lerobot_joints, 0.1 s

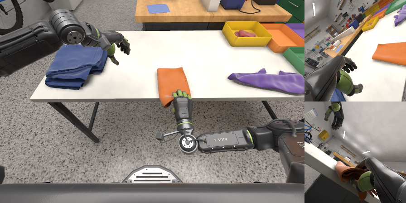R joints 48 40 -105 119 -56 -90 106, 453 -106 18, 85 3 -53, 53 3 85, 10, tips 15 37 123, 21 62 125, 4 63 125, -13 59 122, -27 60 109. L joints 87 49 -80 104 70 -52 26, 556 127 170, 17 -12 -98, -81 55 -21, 50, tips 15 -14 124, 21 -79 125, 4 -80 125, -13 -80 122, -28 -82 109. Torso joints 349. Base. Head 0 55. Camera 94 0 507, 57 0 -82, 0 -100 0
{"right_j1.pos": 47.5, "right_j2.pos": 39.8, "right_j3.pos": -104.6, "right_j4.pos": 118.7, "right_j5.pos": -56.1, "right_j6.pos": -90.2, "right_j7.pos": 106.2, "right_grip.pos": 10, "right_thumb_x.pos": 15.5, "right_thumb_y.pos": 37.3, "right_thumb_z.pos": 122.6, "right_index_x.pos": 20.6, "right_index_y.pos": 62.0, "right_index_z.pos": 124.8, "right_middle_x.pos": 4.0, "right_middle_y.pos": 62.5, "right_middle_z.pos": 124.6, "right_ring_x.pos": -12.8, "right_ring_y.pos": 59.5, "right_ring_z.pos": 122.1, "right_little_x.pos": -27.3, "right_little_y.pos": 59.9, "right_little_z.pos": 109.4, "left_j1.pos": 87.2, "left_j2.pos": 49.2, "left_j3.pos": -80.2, "left_j4.pos": 104.3, "left_j5.pos": 70.4, "left_j6.pos": -52.1, "left_j7.pos": 26.2, "left_grip.pos": 52, "left_thumb_x.pos": 15.2, "left_thumb_y.pos": -14.5, "left_thumb_z.pos": 124.2, "left_index_x.pos": 20.8, "left_index_y.pos": -79.1, "left_index_z.pos": 125.3, "left_middle_x.pos": 4.1, "left_middle_y.pos": -80.0, "left_middle_z.pos": 125.3, "left_ring_x.pos": -12.6, "left_ring_y.pos": -80.5, "left_ring_z.pos": 121.9, "left_little_x.pos": -27.7, "left_little_y.pos": -81.9, "left_little_z.pos": 109.3, "t1.pos": 349.3, "forward.pos": 0.0, "left.pos": 0.0, "turn_left.pos": 0.0, "pan.pos": -0.1, "tilt.pos": 55.1}

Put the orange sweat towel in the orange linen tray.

{"right_j1.pos": 47.7, "right_j2.pos": 40.0, "right_j3.pos": -104.3, "right_j4.pos": 119.4, "right_j5.pos": -55.8, "right_j6.pos": -90.3, "right_j7.pos": 105.6, "right_grip.pos": 0, "right_thumb_x.pos": 16.5, "right_thumb_y.pos": 43.7, "right_thumb_z.pos": 120.5, "right_index_x.pos": 20.3, "right_index_y.pos": 56.3, "right_index_z.pos": 123.0, "right_middle_x.pos": 4.1, "right_middle_y.pos": 60.9, "right_middle_z.pos": 124.0, "right_ring_x.pos": -12.7, "right_ring_y.pos": 58.9, "right_ring_z.pos": 121.7, "right_little_x.pos": -27.3, "right_little_y.pos": 59.8, "right_little_z.pos": 109.4, "left_j1.pos": 87.2, "left_j2.pos": 49.2, "left_j3.pos": -80.2, "left_j4.pos": 104.3, "left_j5.pos": 70.4, "left_j6.pos": -52.1, "left_j7.pos": 26.2, "left_grip.pos": 52, "left_thumb_x.pos": 15.3, "left_thumb_y.pos": -15.0, "left_thumb_z.pos": 124.2, "left_index_x.pos": 20.9, "left_index_y.pos": -78.8, "left_index_z.pos": 125.3, "left_middle_x.pos": 4.1, "left_middle_y.pos": -80.0, "left_middle_z.pos": 125.3, "left_ring_x.pos": -12.6, "left_ring_y.pos": -80.7, "left_ring_z.pos": 121.8, "left_little_x.pos": -27.6, "left_little_y.pos": -82.1, "left_little_z.pos": 109.3, "t1.pos": 349.3, "forward.pos": 0.0, "left.pos": 0.0, "turn_left.pos": 0.0, "pan.pos": -0.1, "tilt.pos": 55.1}
